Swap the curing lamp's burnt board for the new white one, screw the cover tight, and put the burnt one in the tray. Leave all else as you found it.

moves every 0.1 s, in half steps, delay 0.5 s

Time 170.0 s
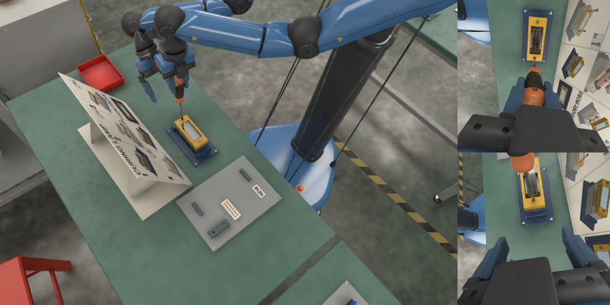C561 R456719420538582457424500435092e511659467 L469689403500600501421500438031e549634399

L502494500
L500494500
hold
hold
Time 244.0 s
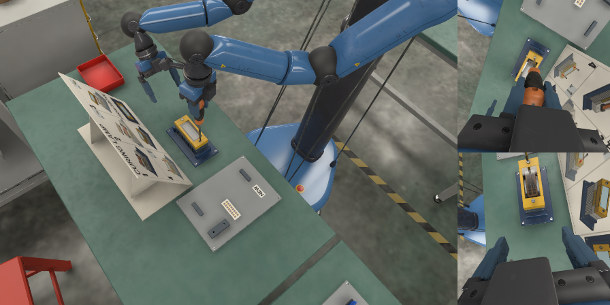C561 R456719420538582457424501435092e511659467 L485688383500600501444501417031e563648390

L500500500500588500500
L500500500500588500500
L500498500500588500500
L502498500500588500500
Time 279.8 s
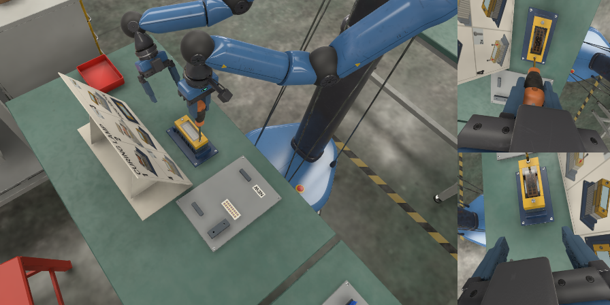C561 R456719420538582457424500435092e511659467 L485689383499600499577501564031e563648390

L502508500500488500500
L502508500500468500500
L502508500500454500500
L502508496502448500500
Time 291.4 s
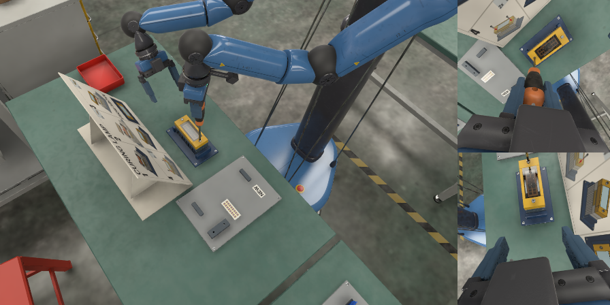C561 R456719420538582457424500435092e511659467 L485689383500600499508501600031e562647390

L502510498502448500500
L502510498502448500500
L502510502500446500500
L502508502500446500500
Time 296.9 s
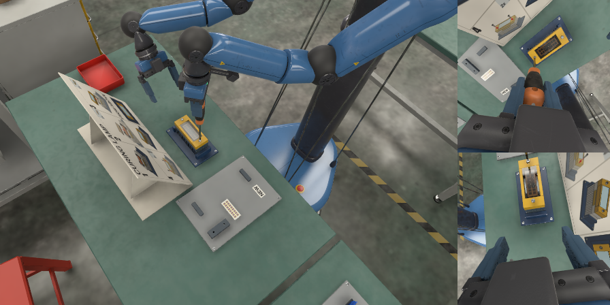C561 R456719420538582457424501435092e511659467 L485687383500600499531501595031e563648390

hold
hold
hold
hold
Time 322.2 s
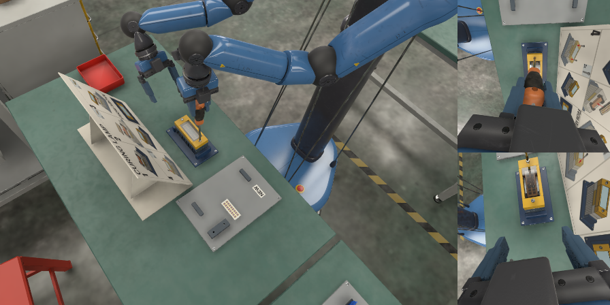C561 R456719420538582457424501435092e511659467 L485689383500600500409501458031e563648390

hold
R504500496502500502500 L502480500
R508500492504500504500 L504464496
R511502487506500506500 L514468471496500504500
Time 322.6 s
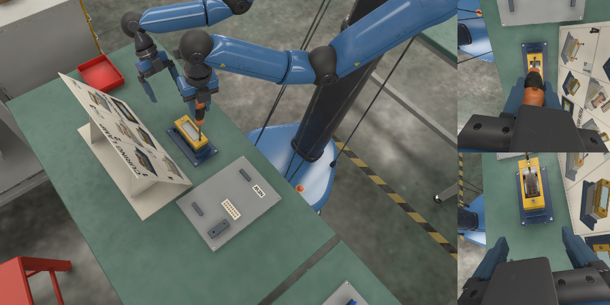C561 R456719420538582457424500435092e511659467 L485688383500600500409500459031e563648390

R513506483508500508500 L523478443494500506500
R517506479510500507500 L528482426492500508500
R517504479511500509496 L532482420491500511500
R517506479511502509500 L532484420489500511500
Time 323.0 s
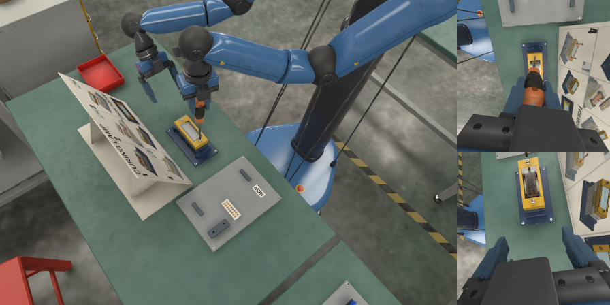C561 R457719419537583458424501435092e512659466 L485684383500600500409500459031e562647390

R519506479511502509494 L534484420489500511500
R519504479511500509500 L538482420491500511500
R517504481510500507500 L540482420491500511500
R517506479510500507497 L538478420490500509500
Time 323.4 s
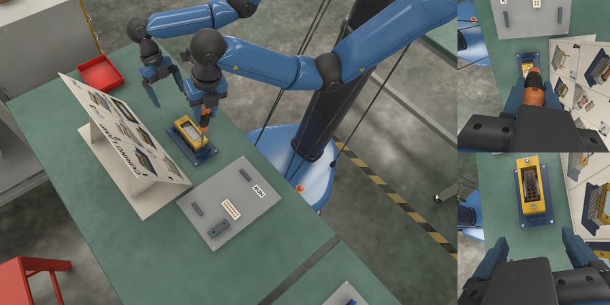C561 R460720415531588464424501435092e516661464 L491679368493600495409492460031e568651385

R517506479511500509495 L538474418492500508500
R515506479511500509500 L538474420492500508500
R515506479508502508500 L538474422492500508500
R517506481508502508500 L540474424492500508500
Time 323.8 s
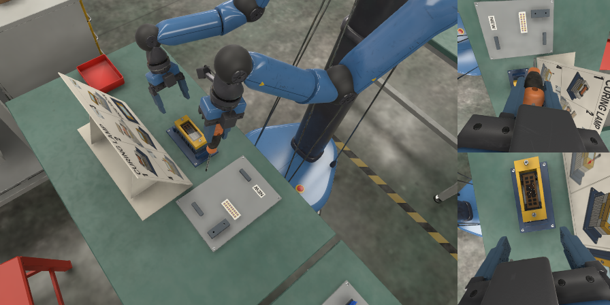C561 R464721411525593472423501436086e521662463 L499676350485598487410481461031e575655380

R517506481511500509496 L538472426492500506500
R515504479511500509500 L538474428490500507500
R515504479511500509500 L540476426490500509500
R515504481511500509500 L542476422492500508500
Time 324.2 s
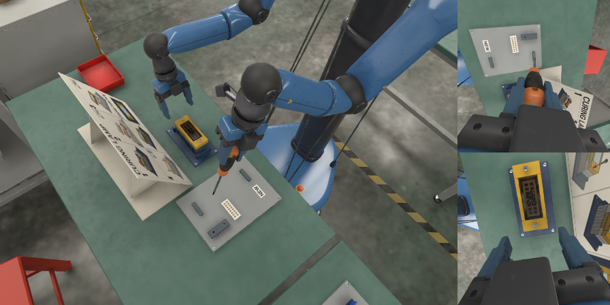C561 R467723406518596479423501436081e524663461 L508670332478596482411473462031e580656374

R517504481510502507496 L542474420492500508500
R519504479510502507500 L542476422492500508500
R517504479511500509500 L540476424492500508500
R515504479509500510500 L538474430492498508500
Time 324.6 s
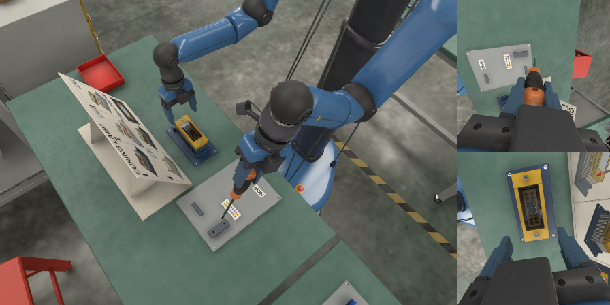C561 R471724401511598487423501436077e527663459 L516664315473593476413465464031e584656368

R513502481508500508500 L533474438492498506500
R511502487506500506500 L529480450494500506500
R508502492504500504497 L522486465496500504500
L509492481
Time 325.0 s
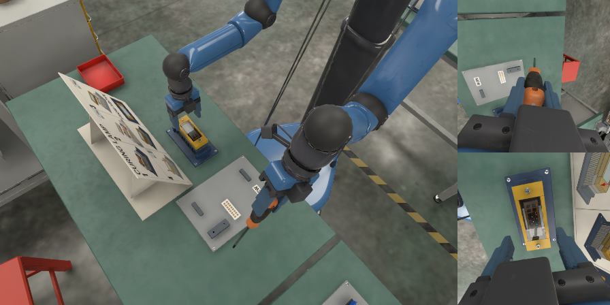C561 R475725397505600495422501437073e529663456 L525659298466590472416458467031e588655361

hold
hold
L500498502
hold
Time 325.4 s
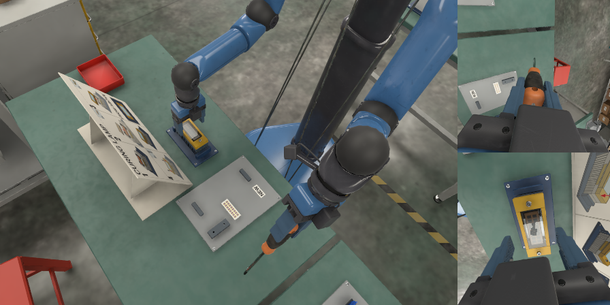C561 R477726393500600500422500437073e530663454 L532655286463587468418453468031e591654356

hold
hold
R502504500
R502508500
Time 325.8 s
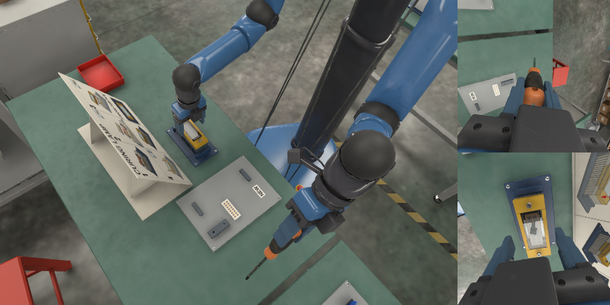C561 R477726393500600500422500437070e530663454 L532655285463587468418453468031e591653355

R500516498
R500522498502502500500
R502522498
R502522498
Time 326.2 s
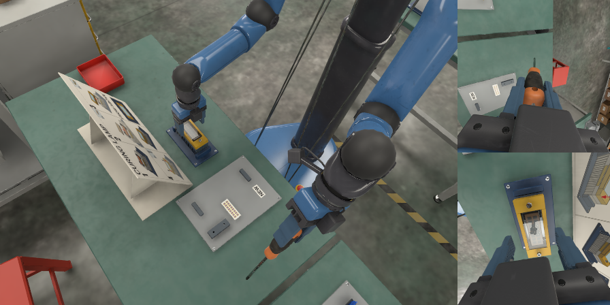C561 R477726393500600500422500437070e530663454 L532655285463587468418453468031e591653355

R502518498
R502512498
hold
hold
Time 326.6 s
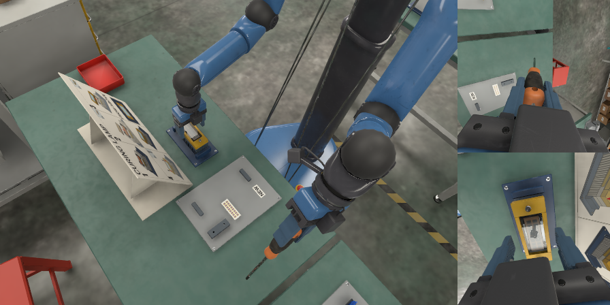C561 R477731393500600501422501438070e529662453 L532655285463587468418453468031e591653355

hold
hold
R500500500498500500496
hold
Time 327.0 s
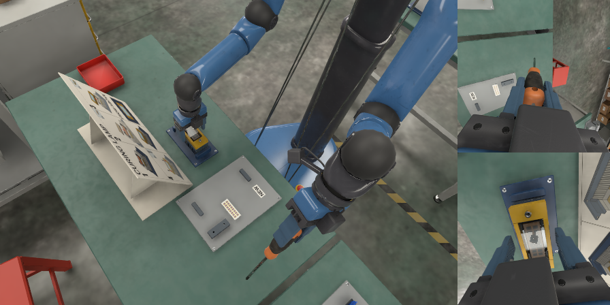C561 R477734392500600501422501438070e529662452 L532655285463587468418453468031e591653355

hold
R500498502500500500496
hold
R500500500500500500496
hold
R500500500500500500496
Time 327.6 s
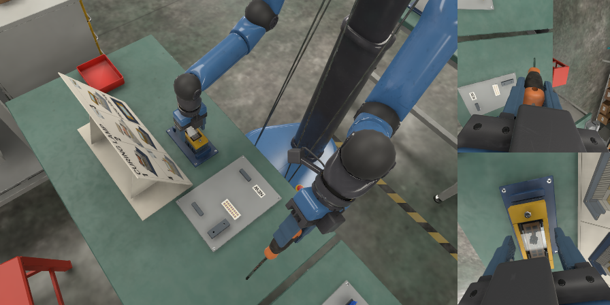C561 R477734392500600500422500438066e529662452 L532655285463587468418453468031e591653355

hold
R500498500500500500496
hold
R502498500500500500496
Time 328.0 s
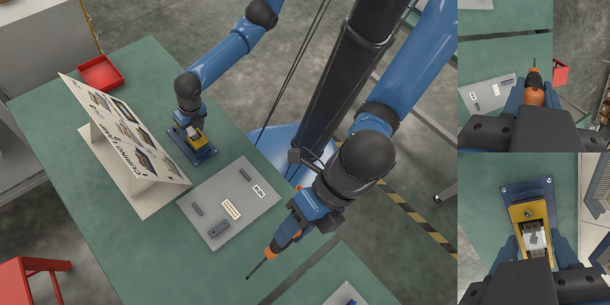C561 R477734392500600500422500438058e529662452 L532655285463587468418453468031e591653355

hold
R500498502500500500496
hold
hold
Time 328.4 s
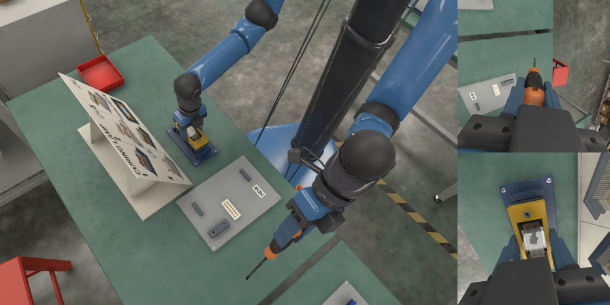C561 R477734392500600500422500438050e529662452 L532655285463587468418453468031e591653355

hold
R502500500500500500505
R502498500
R500496500
R500492502
R500490502
R502492502
R502492500
R502492500
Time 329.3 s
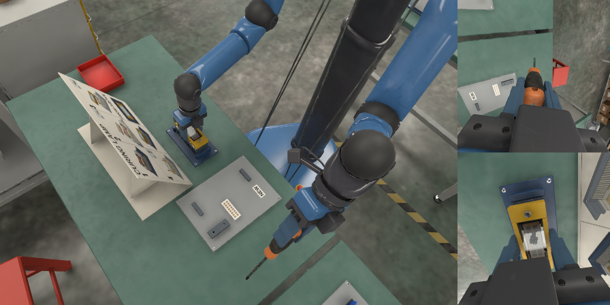C561 R477734392500600500422500438050e529662452 L532655285463587468418453468031e591653355

R500492502
R500492502
hold
hold
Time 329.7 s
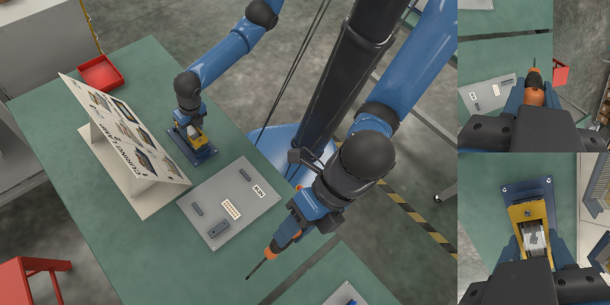C561 R477732393500600500422500438050e529662453 L532655285463587468418453468031e591653355

R500496500
hold
R500498500
hold
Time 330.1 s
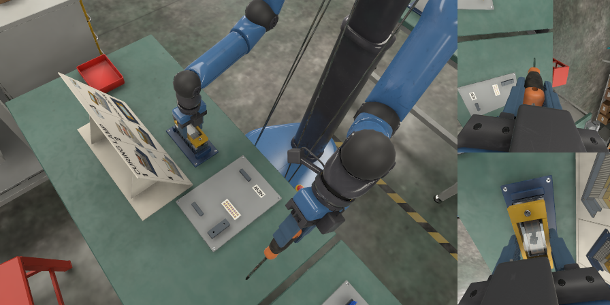C561 R477731393500600500422500438050e529663453 L532655285463587468418453468031e591653355

hold
R500488500
R500476502
R496470506
R491472513
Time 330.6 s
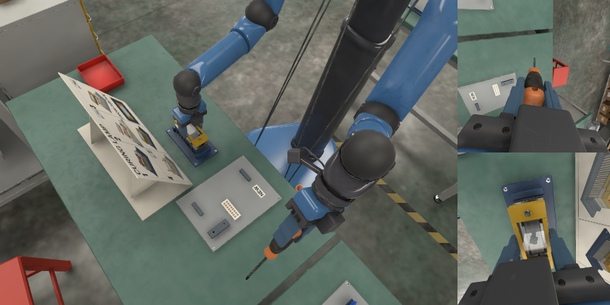C561 R477731393500600501422500438050e529662453 L532655285463587468418453468031e591653355

R483478523
R476488531
R472496538
R468498542
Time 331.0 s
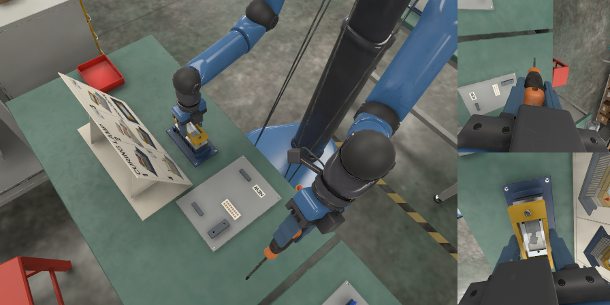C561 R477727393500600500422500438050e529663453 L532655285463587468418453468031e591653355

R466500542
R466500542
R468500542
R468500542
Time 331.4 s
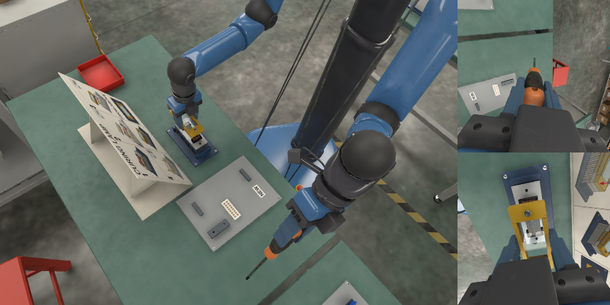C561 R472724399500600500422500438050e529663456 L532655285463587468418453468031e591653355

R468500542
R468498544
R468498544
R468500542
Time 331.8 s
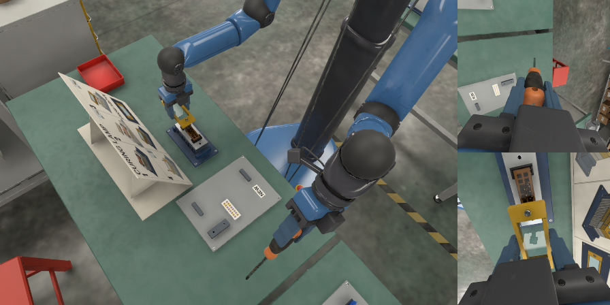C561 R464724409500600500422500438050e527663459 L532655285463587468418453468031e591653355

R470504540
R472508536
R478520529
R481530523
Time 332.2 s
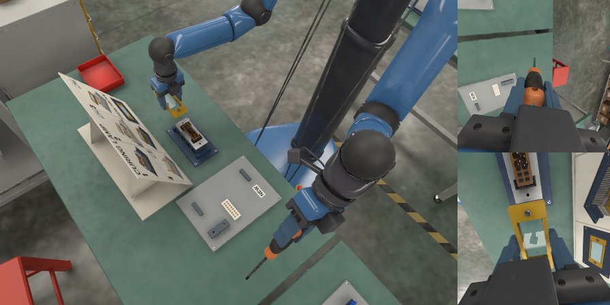C561 R457724418500600500422500438050e525663461 L532655285463587468418453468031e591653355

R489538517
R493542512
R494544508
R494544506
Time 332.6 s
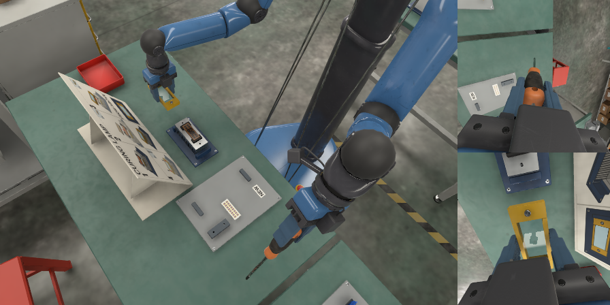C561 R451727426500600500422500438050e522663463 L532655285463587468418453468031e591653355

R494534506
R494522506
R498510504
hold
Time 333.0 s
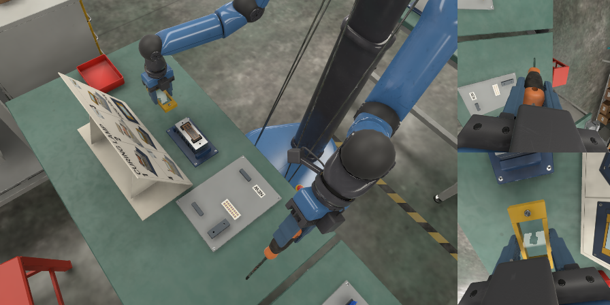C561 R449737429500600500422501438050e519662462 L532655285463587468418453468031e591653355

hold
hold
R500498500
hold
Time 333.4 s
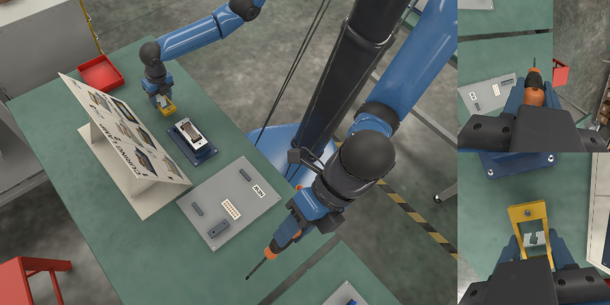C561 R448743430500600500422500438050e517661462 L532655285463587468418453468031e591653355

R500502500
R500508500
R500510500
R500508500
R500508502
